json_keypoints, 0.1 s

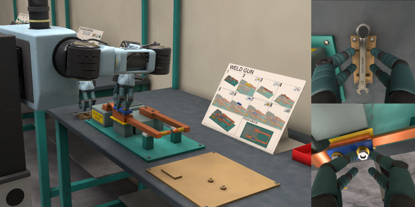R 414 85 133, -16 6 -99, -34 -94 0, 21, tips 19 -18 131, 19 19 131, -19 18 131, -19 -19 131. L 449 427 40, 0 0 -100, 11 99 0, 27, tips 19 22 131, 19 -22 131, -19 -22 131, -19 22 131. Base. Camera -527 -1288 611, 61 75 -27, 78 -63 1
{"right": {"points": [433.7, 77.7, 250.8, 421.3, 104.3, 132.6, 407.5, 65.5, 132.5], "thumb": [18.6, -18.3, 130.7], "index": [18.6, 19.1, 131.3], "middle": [-18.6, 18.3, 131.1], "ring": [-18.6, -18.5, 131.0]}, "left": {"points": [448.9, 426.8, 160.2, 451.2, 450.0, 40.1, 445.9, 403.1, 40.2], "thumb": [18.8, 21.5, 131.0], "index": [18.6, -21.8, 130.9], "middle": [-18.6, -21.7, 131.0], "ring": [-18.6, 21.6, 130.8]}, "base": [0.0, 0.0, 0.000]}

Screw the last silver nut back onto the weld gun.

{"right": {"points": [433.6, 80.1, 251.1, 407.2, 92.6, 133.0, 420.6, 54.2, 132.9], "thumb": [18.7, -18.0, 130.8], "index": [18.6, 19.1, 131.2], "middle": [-18.6, 18.9, 131.1], "ring": [-18.6, -18.0, 131.0]}, "left": {"points": [448.9, 426.7, 160.2, 451.2, 450.1, 40.1, 446.0, 402.9, 40.2], "thumb": [18.8, 21.8, 131.1], "index": [18.6, -22.5, 131.4], "middle": [-18.6, -22.3, 131.4], "ring": [-18.6, 22.2, 131.6]}, "base": [0.1, -0.2, 0.000]}
